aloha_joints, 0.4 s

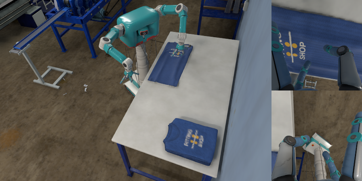R joints 90 76 -101 80 -70 76 20, 494 -466 102, -9 1 -100, -99 7 9, 46, tips 0 -30 123, 95 0 110, 0 29 123, -96 0 109. L joints 112 33 -121 75 -48 64 40, 520 135 102, -10 1 -100, 99 -7 -10, 45, tips 0 29 124, 96 0 109, 0 -29 123, -96 0 108. Torso joints 399. Base. Camera 1722 -1078 1425, -60 32 -74, 57 82 -11
[1.960, 0.575, -2.104, 1.315, -0.830, 1.113, 0.701, 0.36, 0.000, 0.029, 0.124, 0.096, 0.000, 0.109, 0.000, -0.029, 0.123, -0.096, 0.000, 0.108, 1.577, 1.333, -1.763, 1.391, -1.220, 1.331, 0.354, 0.36, 0.000, -0.030, 0.123, 0.095, 0.000, 0.110, 0.000, 0.029, 0.123, -0.096, 0.000, 0.109, 0.399, 0.000, 0.000, 0.000]

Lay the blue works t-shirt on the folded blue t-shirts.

[1.925, 0.561, -2.074, 1.259, -0.870, 1.133, 0.534, 0.44, 0.000, 0.034, 0.124, 0.095, 0.000, 0.109, 0.000, -0.034, 0.123, -0.096, 0.000, 0.108, 1.620, 1.306, -1.761, 1.639, -1.271, 1.264, 0.797, 0.44, 0.000, -0.035, 0.123, 0.096, 0.000, 0.109, 0.000, 0.034, 0.123, -0.096, 0.000, 0.109, 0.399, 0.001, 0.000, 0.000]
